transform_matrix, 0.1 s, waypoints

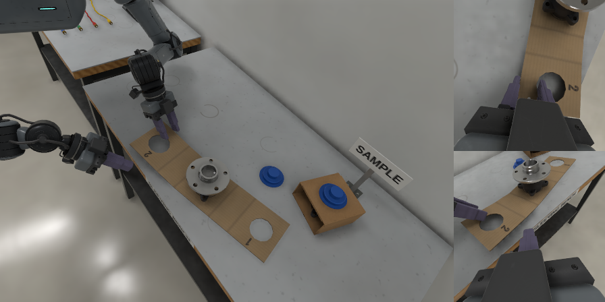R 480 157 56, 28 78 -56, 94 -34 0, 0. L 379 308 45, 38 20 -90, 47 -88 0, 39. Base. Camera 954 156 710, -52 35 -78, 40 91 14
right matrix: 0.187 0.941 0.283 0.480 0.524 -0.339 0.781 0.157 0.831 0.002 -0.556 0.056; gripper: 0.000
left matrix: 0.797 0.473 0.375 0.379 0.428 -0.881 0.203 0.308 0.427 -0.001 -0.904 0.045; gripper: 0.039
base: 0.000 0.000 0.000

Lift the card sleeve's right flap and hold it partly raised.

right matrix: 0.193 0.936 0.296 0.455 0.523 -0.353 0.776 0.201 0.830 0.005 -0.557 0.036
left matrix: 0.818 0.467 0.336 0.390 0.429 -0.884 0.184 0.315 0.382 -0.006 -0.924 0.081; gripper: 0.036
